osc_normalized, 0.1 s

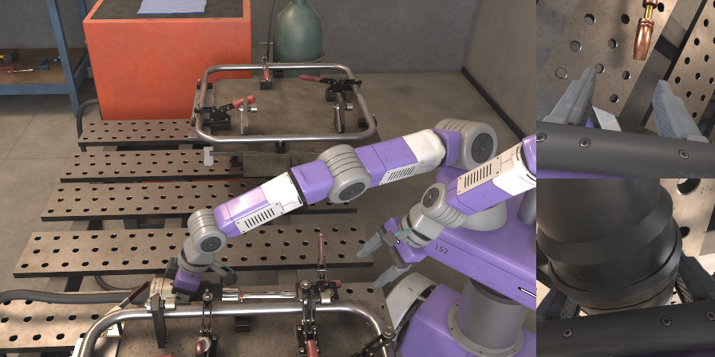R 637 -505 29, 25 -28 -92, 74 68 0, 89. L 333 -195 119, 26 -45 -86, -41 -85 32, 64. Camera 1073 171 916, -60 -55 -58, -67 74 0

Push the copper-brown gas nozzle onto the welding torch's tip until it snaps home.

[0.000, 0.000, 0.000, 0.000, 0.000, 0.000, -0.67, 0.000, 0.000, 0.000, 0.000, 0.000, 0.000, -0.36]
